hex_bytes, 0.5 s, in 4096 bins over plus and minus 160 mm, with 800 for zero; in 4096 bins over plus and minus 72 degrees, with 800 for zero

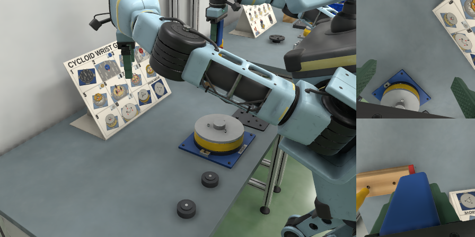R 154 431 1287, 0 100 0, -47 0 -88, 42. L -146 387 889, 0 100 0, -7 0 100, 110. Base. Camera 688, 0 54 84, 100 0 0

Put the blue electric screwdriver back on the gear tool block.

5EC4A985C80B7FC85DB5C800800800800800800011800800800
